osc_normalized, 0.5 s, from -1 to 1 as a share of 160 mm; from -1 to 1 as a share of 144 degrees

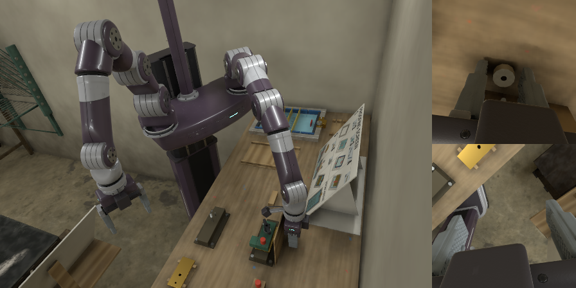R 322 -434 296, 0 0 -100, 0 -100 0, 94. L 527 -8 20, 1 0 -100, 57 -82 0, 38. Base. Camera 956 -471 904, -71 39 -59, 57 81 -15

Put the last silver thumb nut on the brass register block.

[0.000, 0.000, 0.000, 0.000, 0.000, 0.000, -1.00, 0.000, -0.002, -0.010, 0.000, 0.000, 0.000, 0.99, 0.000, 0.000, 0.000]
